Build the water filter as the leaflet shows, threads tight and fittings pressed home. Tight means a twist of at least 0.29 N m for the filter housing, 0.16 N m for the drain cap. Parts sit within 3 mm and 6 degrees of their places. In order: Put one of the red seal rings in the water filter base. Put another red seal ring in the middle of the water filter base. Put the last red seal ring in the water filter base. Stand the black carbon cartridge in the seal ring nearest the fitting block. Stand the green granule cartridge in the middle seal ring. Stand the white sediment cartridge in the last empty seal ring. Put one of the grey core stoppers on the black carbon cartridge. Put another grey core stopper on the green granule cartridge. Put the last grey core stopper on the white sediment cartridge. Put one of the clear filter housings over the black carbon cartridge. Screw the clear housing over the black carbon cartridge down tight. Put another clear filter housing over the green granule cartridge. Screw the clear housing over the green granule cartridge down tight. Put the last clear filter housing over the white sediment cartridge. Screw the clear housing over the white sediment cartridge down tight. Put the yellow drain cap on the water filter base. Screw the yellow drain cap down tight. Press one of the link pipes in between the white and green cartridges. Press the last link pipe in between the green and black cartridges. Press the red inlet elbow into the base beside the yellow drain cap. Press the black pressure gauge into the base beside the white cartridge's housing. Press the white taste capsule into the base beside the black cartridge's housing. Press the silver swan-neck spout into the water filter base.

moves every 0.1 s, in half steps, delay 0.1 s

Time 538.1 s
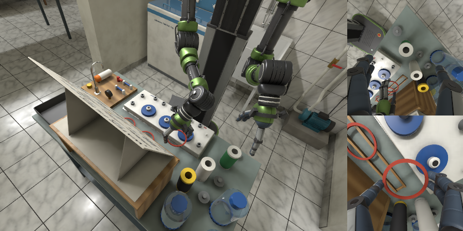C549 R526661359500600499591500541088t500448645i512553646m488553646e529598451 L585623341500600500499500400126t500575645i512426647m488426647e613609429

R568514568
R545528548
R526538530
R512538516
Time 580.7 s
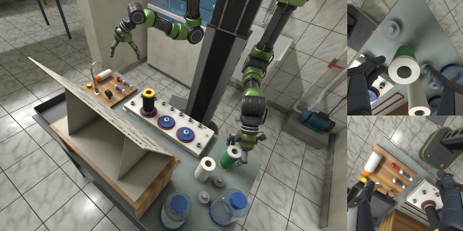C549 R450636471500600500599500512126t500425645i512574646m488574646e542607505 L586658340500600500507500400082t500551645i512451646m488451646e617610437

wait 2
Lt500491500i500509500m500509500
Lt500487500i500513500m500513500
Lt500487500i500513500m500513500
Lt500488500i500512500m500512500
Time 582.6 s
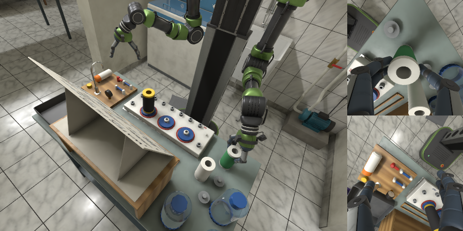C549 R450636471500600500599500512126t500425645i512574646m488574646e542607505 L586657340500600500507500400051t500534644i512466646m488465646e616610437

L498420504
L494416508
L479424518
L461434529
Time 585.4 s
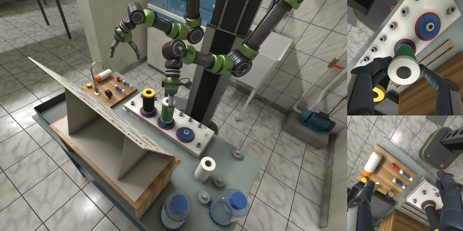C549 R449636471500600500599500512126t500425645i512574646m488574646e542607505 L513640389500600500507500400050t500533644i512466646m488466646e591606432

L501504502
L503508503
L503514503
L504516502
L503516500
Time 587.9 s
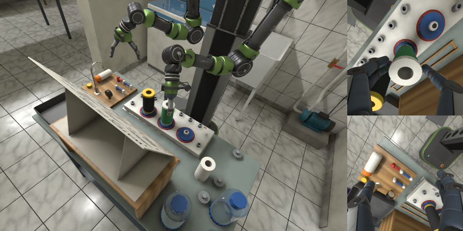C549 R449636471500600500599500512126t500425645i512574646m488574646e542607505 L513646389500600500507500400075t500547645i512456646m488455646e593606432

hold
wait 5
L503490500
L503478500
L502458499
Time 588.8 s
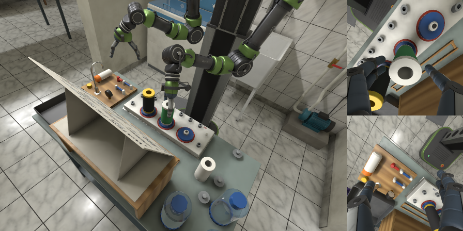C549 R449636471500600500599500512126t500425645i512574646m488574646e542607505 L513645389500600500507500400083t500551645i512451646m488451646e593606432

L502442499
L508434491
L519440476
L534458451
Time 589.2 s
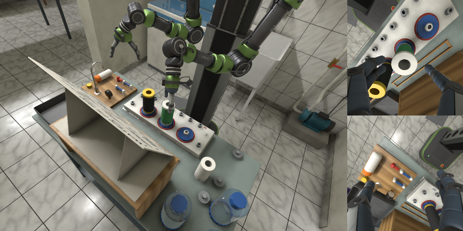C549 R449636471500600500599500512126t500425645i512574646m488574646e542607505 L513637388499600500507500400083t500551645i512451646m488451646e591605432

L549478428
L561494412
L569504402
L572508400
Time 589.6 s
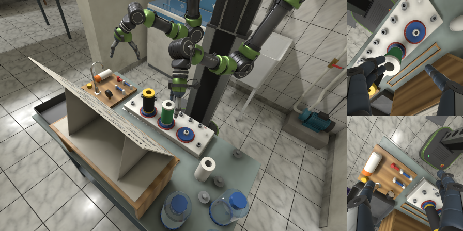C549 R449636471500600500599500512126t500425645i512574646m488574646e542607505 L520633377500600500507500400083t500551645i512451646m488451646e593606429

L572508397
L571508395
L571508395
L571508395
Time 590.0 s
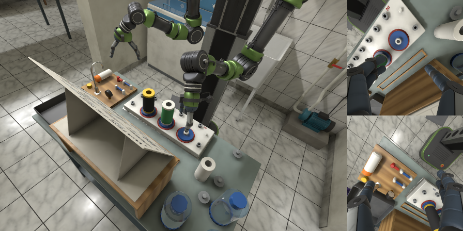C549 R449636471500600500599500512126t500425645i512574646m488574646e542607505 L531635361500600501507501400083t500551645i512451646m488451646e596606426

L571508395
L573508396
L573510396
L572510397
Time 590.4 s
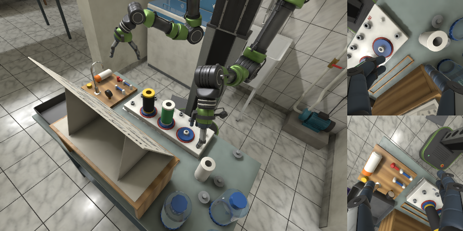C549 R449636471500600500599500512126t500425645i512574646m488574646e542607505 L542636344500600501507501400083t500551645i512451646m488451646e598606421

L572514400
L561520412
L550530430
L533542455
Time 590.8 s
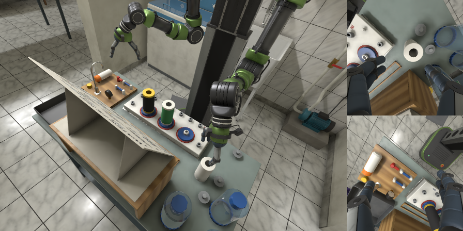C549 R449636471500600500599500512126t500425645i512574646m488574646e542607505 L552639329500600501507501400083t500551645i512451646m488451646e599604415

L519548476
L509546492
L504536499
hold
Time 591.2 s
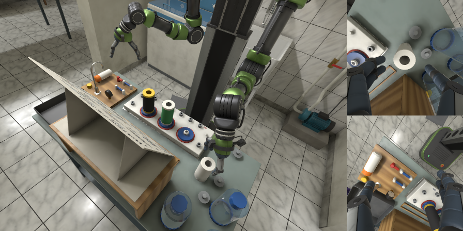C549 R450636471500600500599500512126t500425645i512574646m488574646e542607505 L555646324500600501507501400083t500551645i512451646m488451646e600604413

L501510502
hold
hold
hold
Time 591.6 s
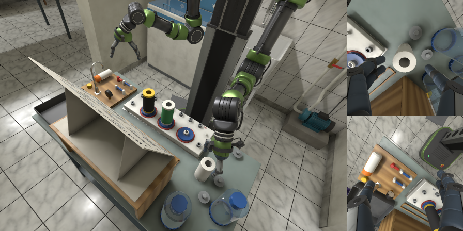C549 R450636471500600500599500512126t500425645i512574646m488574646e542607505 L555648324500600500507500400083t500551645i512451646m488451646e601604414

L501504502
L501510502
L501524502
L498534501
L498542501
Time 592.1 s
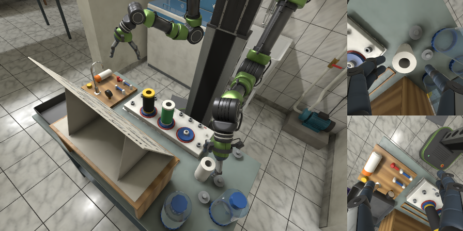C549 R449636471500600500599500512126t500425645i512574646m488574646e542607505 L555650324500600500507500400083t500551645i512451646m488451646e601604414

L498546501
L500538503
L501528502
L501516502
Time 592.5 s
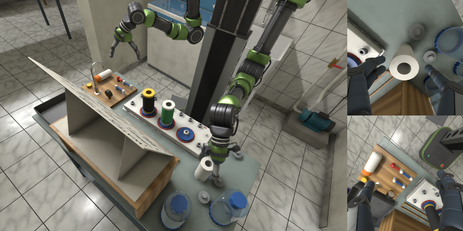C549 R449636471500600500599500512126t500425645i512574646m488574646e542607505 L554656324500600500507500400083t500551645i512451646m488451646e601604414

hold
L501502502
hold
hold
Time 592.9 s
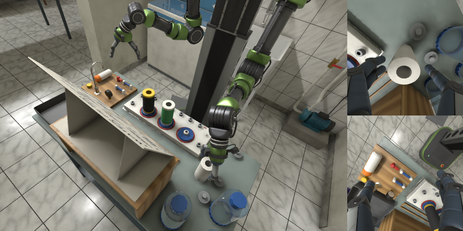C549 R449636471500600500599500512126t500425645i512574646m488574646e542607505 L555659324500600500507500400083t500551645i512451646m488451646e601604414

Lt500490500i500509500m500509500
Lt500487500i500513500m500513500
Lt500487500i500513500m500513500
Lt500488500i500512500m500512500
Lt500488500i500512500m500512500
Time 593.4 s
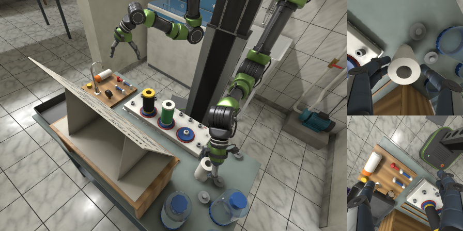C549 R449636471500600500599500512126t500425645i512574646m488574646e542607505 L555659324500600500507500400058t500538645i512463646m488463646e601604414

Lt500492501i500507501m500507501
Lt500493499i500505499m500505499
Lt500484496i500512497m500511497
Lt500477492i500518495m500518495
Lt500478493
